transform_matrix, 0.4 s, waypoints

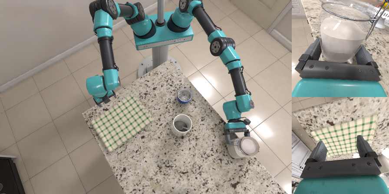R 676 -463 150, -1 0 -100, -39 92 0, 85. L 1025 208 49, 99 -13 -10, -13 -99 0, 94. Camera 1076 -259 1072, -37 2 -93, 18 98 -6
right matrix: -0.920 -0.392 -0.008 0.676 -0.392 0.920 -0.003 -0.463 0.009 0.001 -1.000 0.150; gripper: 0.085
left matrix: 0.104 -0.129 0.986 1.025 -0.009 -0.992 -0.128 0.208 0.995 0.004 -0.104 0.049; gripper: 0.094

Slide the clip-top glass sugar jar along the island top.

right matrix: -0.920 -0.392 -0.008 0.676 -0.392 0.920 -0.002 -0.463 0.009 0.001 -1.000 0.150
left matrix: 0.105 -0.127 0.986 1.030 -0.010 -0.992 -0.127 0.208 0.994 0.004 -0.105 0.049
